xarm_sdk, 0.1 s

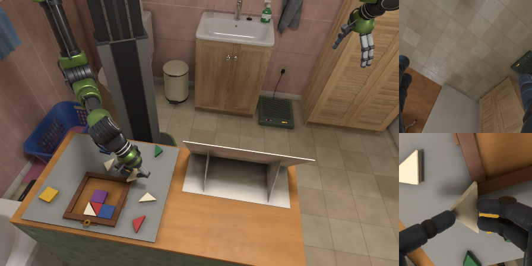R 559 -100 65, -1 -1 -100, -69 -72 1, 22, tips 0 -20 129, 12 20 131, -12 20 131. L 546 752 415, 10 11 -99, -99 0 -10, 126, tips 0 75 145, 12 -74 147, -12 -74 147. Base. Camera 1108 -77 897, -60 26 -75, 36 93 3
right.set_servo_cartesian([558.7, -99.8, 65.5, 179.2, 0.4, -44.0])
right.set_gripper_position(149)
right.move_thumb(0.0, -19.6, 128.8)
right.move_index(11.5, 19.7, 130.6)
right.move_middle(-11.5, 19.7, 130.5)
left.set_servo_cartesian([545.8, 751.9, 415.3, -174.2, 6.0, -89.6])
left.set_gripper_position(850)
left.move_thumb(0.0, 75.2, 145.4)
left.move_index(11.5, -74.1, 146.5)
left.move_middle(-11.5, -74.1, 146.5)
base.move(0.0, 0.0, 0.0)

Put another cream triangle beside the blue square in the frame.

right.set_servo_cartesian([593.2, -157.1, 65.2, 179.5, -0.1, -62.5])
right.set_gripper_position(51)
right.move_thumb(0.0, -6.6, 120.9)
right.move_index(11.5, 9.7, 125.7)
right.move_middle(-11.5, 10.2, 126.0)
left.set_servo_cartesian([545.8, 752.3, 414.9, -174.2, 6.0, -89.6])
base.move(0.1, 0.0, 0.0)
